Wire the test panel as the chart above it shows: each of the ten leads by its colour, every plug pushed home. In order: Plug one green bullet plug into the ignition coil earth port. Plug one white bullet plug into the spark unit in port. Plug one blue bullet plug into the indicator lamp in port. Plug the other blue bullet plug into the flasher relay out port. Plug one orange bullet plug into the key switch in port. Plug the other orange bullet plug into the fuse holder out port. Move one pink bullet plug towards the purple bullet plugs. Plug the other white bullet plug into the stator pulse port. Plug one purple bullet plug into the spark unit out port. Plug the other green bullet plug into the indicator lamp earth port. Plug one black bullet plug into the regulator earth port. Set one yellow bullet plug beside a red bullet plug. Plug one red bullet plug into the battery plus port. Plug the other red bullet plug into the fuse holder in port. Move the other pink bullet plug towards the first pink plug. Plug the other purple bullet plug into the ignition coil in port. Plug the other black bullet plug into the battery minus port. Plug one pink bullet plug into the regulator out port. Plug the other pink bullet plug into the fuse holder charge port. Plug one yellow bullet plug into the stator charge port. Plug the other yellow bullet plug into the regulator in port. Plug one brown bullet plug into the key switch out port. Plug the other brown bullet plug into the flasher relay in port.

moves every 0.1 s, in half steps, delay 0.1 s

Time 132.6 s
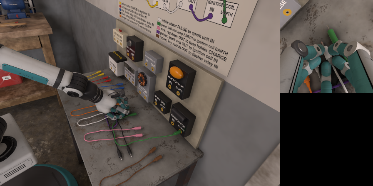C536 R489633398563571531436570470020t500482647i517494646m510515647r489515647l483495647e360544358

Rt500501500i499501500m500499500r501499500l501500500
Rt500504498i496501498m497496497r504496497l505501497
Rt500505497i493502496m495494496r505494496l507502496
Ri494502497
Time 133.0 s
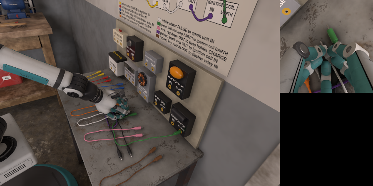C536 R489634398563571531436570470015t500485646i514496646m510512646r490512646l486495646e360544358

Rt500502499
Rm496497498r504497498
R501498498
R501494498
R501490498
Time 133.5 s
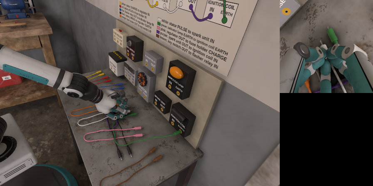C536 R489634398563571531436570470010t500488644i511496644m509510645r491510645l489496644e360544358

R501488498
R501486498
R500486500
R500486500
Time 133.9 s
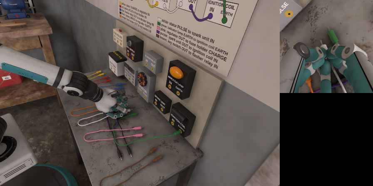C536 R489631397563571531436570470010t500488645i511496644m509510645r491510645l489496644e359544358

R500488500
R500490500
R498494499
R498496499
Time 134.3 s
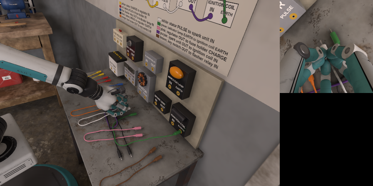C536 R489629397563571531436570470010t500488645i511496644m509510645r491510645l489496644e358544357

hold
hold
R508498496501500498500
R515494493
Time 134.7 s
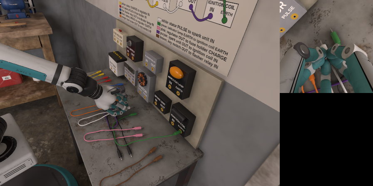C536 R489629398563571531436570470010t500488645i511496644m509510645r491510645l489496644e358544357

R520492490501498498500
R526490488501496496500
R528488487504496495500
R528486487
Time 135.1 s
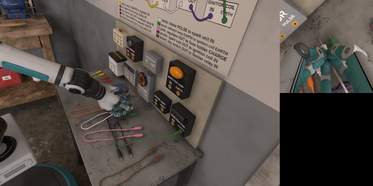C536 R493627396564570532438572469010t500488645i511496644m509510645r491510645l489496644e360544358

R529486485501498496500
R529490485502496494500
R529488485502496494500
R529486485501496496500
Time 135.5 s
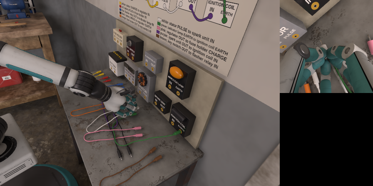C536 R499625393565567535441574469010t500488645i511496644m509510645r491510645l489496644e365544359

R529486485501496496500
R530488487502498494500
R529490496
R527490501501498498500
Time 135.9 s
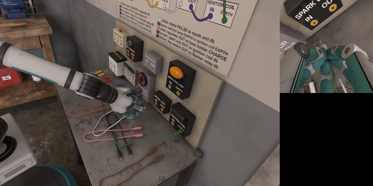C536 R506622390567564538444576468010t500488645i511496644m509510645r491510645l489496644e370545359

R525490507
R522492510
R516496510
R511496506
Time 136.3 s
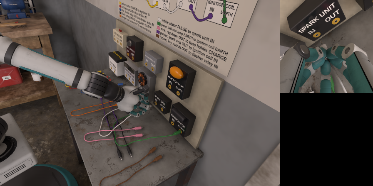C536 R512620391567564538445577468010t500488645i511496644m509510645r491510645l489496644e375545359

hold
hold
R500498500
hold
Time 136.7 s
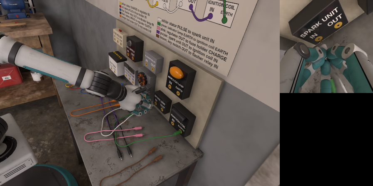C536 R513620392567564538445577468010t500488645i511496644m509510645r491510645l489496644e376545360

hold
hold
R498498499
R497498501
hold
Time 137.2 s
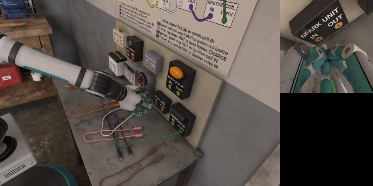C536 R513620392567564538445577468010t500488645i511496644m509510645r491510645l489496644e376545360

R499498502
hold
R501498503
hold
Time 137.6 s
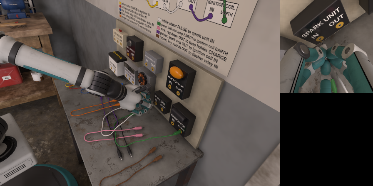C536 R513620393567564538445577468010t500488645i511496644m509510645r491510645l489496644e376545360

R502498501
hold
hold
R500498500
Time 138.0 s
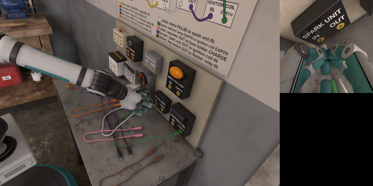C536 R514620393567564538445577468010t500488645i511496644m509510645r491510645l489496644e376545360

R502498501
hold
R502500501
R502500501
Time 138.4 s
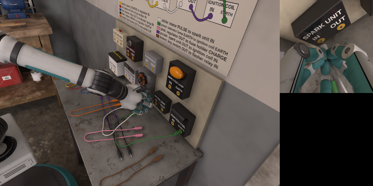C536 R514620393567564538445577468010t500488645i511496644m509510645r491510645l489496644e377545360

R502498501
R502498501
hold
R504500501
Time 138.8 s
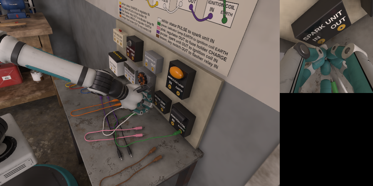C536 R514620394567564538445577468010t500488645i511496644m509510645r491510645l489496644e377545360

R504498501
R498498499
hold
hold
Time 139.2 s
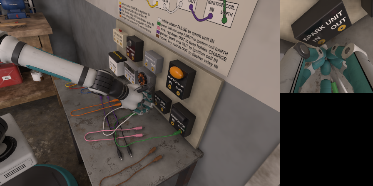C536 R515620394567564538445577468010t500488645i511496644m509510645r491510645l489496644e377545360

hold
hold
hold
hold
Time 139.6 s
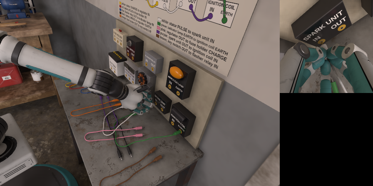C536 R515620394567564538445577468010t500488645i511496644m509510645r491510645l489496644e377545360

hold
R500498500
R502500501
hold
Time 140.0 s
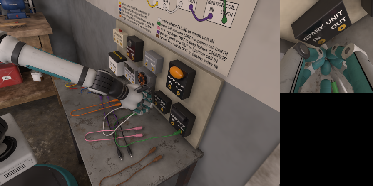C536 R515620394567564538445577468010t500488645i511496644m509510645r491510645l489496644e377545360

hold
R502498501
R504498501
hold
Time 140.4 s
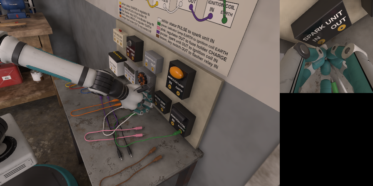C536 R515620394567564538445577468010t500488645i511496644m509510645r491510645l489496644e378546360

R504498501
R504498501
R504498501
R504498501
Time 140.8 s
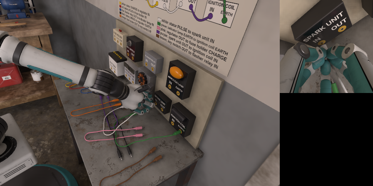C536 R515620394567564538445577468010t500488645i511496644m509510645r491510645l489496644e378546360

R504498501
R506498502
hold
R506500502
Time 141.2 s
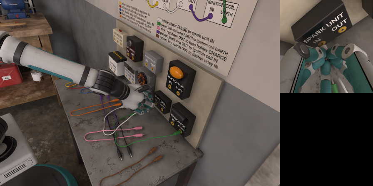C536 R516620394567564538445577468010t500488645i511496644m509510645r491510645l490496644e379546360

hold
hold
hold
R506498502
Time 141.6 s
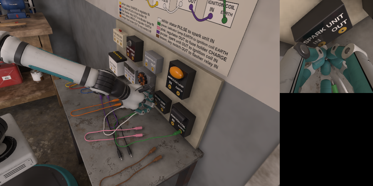C536 R516620394567564538445577468010t500488645i511496644m509510645r491510645l490496644e379546360

hold
R507500505
R507500505l503501499
R507498505
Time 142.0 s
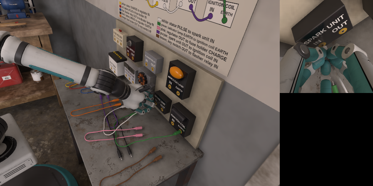C536 R516620395567564538445577468010t500488644i511496644m509510645r491510645l490496644e379546360

R509498505
hold
R509500505
hold
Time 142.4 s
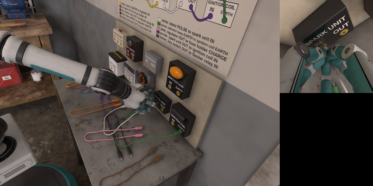C536 R517620395566564538445577468011t500488644i511497644m509511645r491511645l490497644e380546360

R509500505
R509500505
R509500503
R509500503
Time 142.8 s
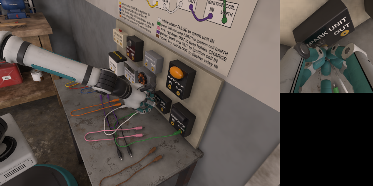C536 R517620395566564538444577468011t500488644i511497644m509511645r491511645l490497644e380546360

R511500504
hold
hold
hold
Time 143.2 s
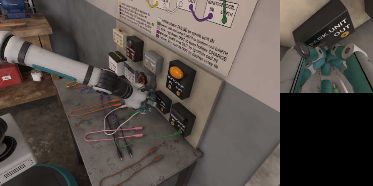C536 R518620395566564538444577468011t500488644i511497644m509511645r491511645l490497644e381546361

R509500505
hold
R511500506
hold
hold
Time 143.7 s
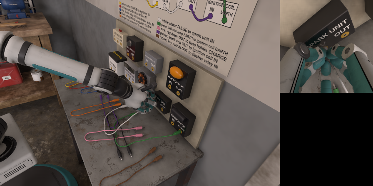C536 R518619395566564538444577468011t500488644i511497644m509511645r491511645l490497644e381546361

R509502505
R505502504
R503500503
R503500503
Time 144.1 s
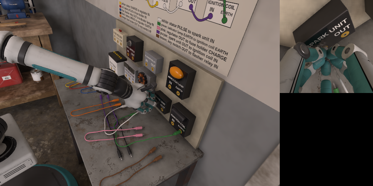C536 R518620395566564538444577468011t500488644i511497644m510511645r491511645l490497644e381546361

R502500501
R500500500
R498500499
R498500499
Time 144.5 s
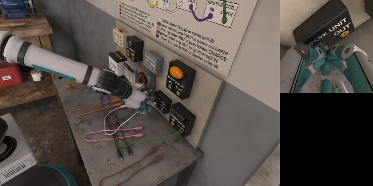C536 R518620395567564538445577468010t500488644i511497644m510510645r491510645l490497644e380546361

R496500499
R494500498
hold
hold
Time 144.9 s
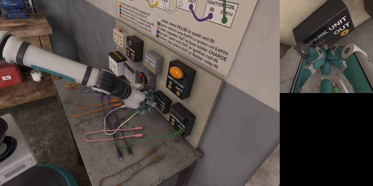C536 R517620395567564538445577468010t500488645i511496644m510509645r491509645l490496644e380546360

R497500497
R495498496t500501500i500501500m497500499r503499499l500501500
R491496495t500494502i506499502m500505501r499504501l494499502
R490494492t500495502m501505502r499505502
R486488491t500492501i508498502m503507502r496507502l491497502
